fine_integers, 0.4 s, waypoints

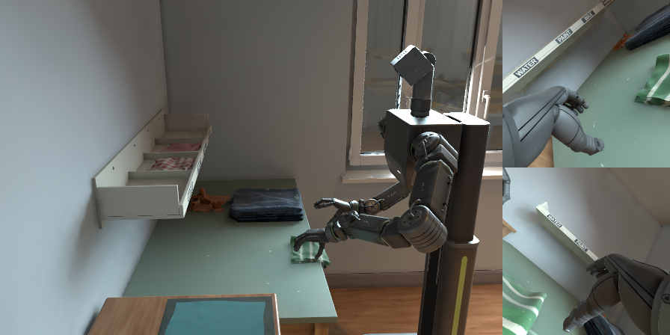R 340 -192 103, 84 4 -55, 55 3 84, 81, tips 13 -9 104, 18 87 105, 4 88 105, -11 88 102, -23 87 86. L 444 143 120, 30 -15 -94, -85 40 -34, 56, tips 13 -5 104, 18 -74 105, 3 -74 105, -11 -74 102, -24 -76 91. Base. Camera 617 1499 867, 1 -95 -31, -100 0 -2
34033,-19195,10284,15854,16684,8978,8060,1256,-878,10379,1751,8705,10494,358,8768,10518,-1073,8825,10202,-2348,8662,8641,44382,14302,12014,-15707,24724,-4327,5645,1265,-469,10441,1756,-7361,10485,323,-7385,10489,-1071,-7441,10244,-2352,-7576,9120,0,0,0

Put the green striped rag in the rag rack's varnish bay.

30092,-6390,2063,14700,14608,10145,8060,1265,-853,10425,1743,8673,10502,360,8779,10518,-1068,8823,10174,-2338,8639,8706,44384,14367,11999,-15710,24723,-4331,5623,1250,-468,10443,1756,-7394,10481,314,-7335,10457,-1073,-7423,10244,-2352,-7580,9118,-24,0,0
